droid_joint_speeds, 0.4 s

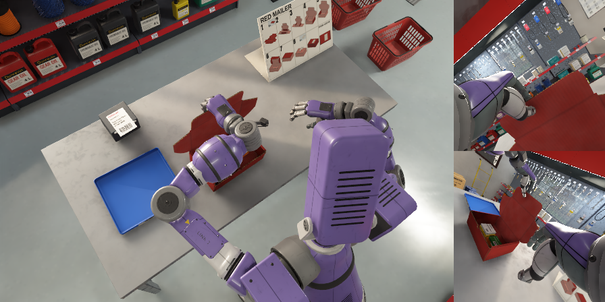R joints 15 48 33 127 84 -79 -18, 401 -303 211, 28 20 -94, 76 56 34, 58, tips 15 11 125, 21 83 125, 4 83 125, -13 84 122. L joints 108 19 -80 108 24 -93 81, 576 -25 305, 51 1 -86, -86 -2 -51, 0, tips 15 -38 124, 20 -52 124, 4 -52 125, -13 -53 122. Torso joints 483. Base. Camera 89 331 1235, 32 -29 -90, -58 -81 6

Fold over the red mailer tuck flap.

[0.00, 0.00, 0.00, 0.00, 0.00, 0.00, 0.00, 0.40, 0.000, 0.000, 0.000, 0.000, 0.000, 0.000, 0.000, 0.000, 0.000, 0.000, 0.000, 0.000, -0.04, 0.03, -0.09, 0.19, -0.26, -0.08, 0.12, 1.00, 0.000, 0.000, 0.000, 0.000, -0.003, 0.003, -0.001, 0.003, 0.002, 0.000, 0.002, -0.003, 0.000, 0.000, 0.000, 0.000]
